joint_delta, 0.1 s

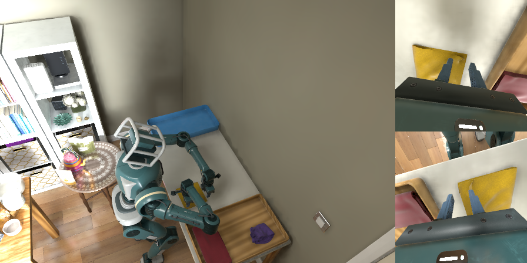R joints 88 41 -108 137 -105 78 -84, 274 -128 840, 0 0 -100, -2 100 0, 36. L joints 84 -5 -97 75 -95 82 82, 423 -109 840, 0 0 -100, 2 -100 0, 39. Torso joints 355. Base. Camera -37 -936 2451, 27 62 -73, 93 -36 4

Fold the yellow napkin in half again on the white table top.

R492492503493495501538500 L500500500500500500500503
